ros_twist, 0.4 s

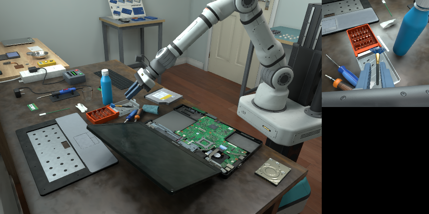R 736 -148 69, 72 -9 -68, -7 -100 6, 18. Base. Camera 1002 771 546, -36 -79 -49, -91 40 2

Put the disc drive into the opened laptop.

twist: {linear: {x: -0.028, y: 0.010, z: 0.045}, angular: {x: -0.24, y: -0.02, z: 0.40}}
gripper: {position: 0.058}
cmd_vel: {linear: {x: 0.000, y: 0.000}, angular: {z: 0.000}}
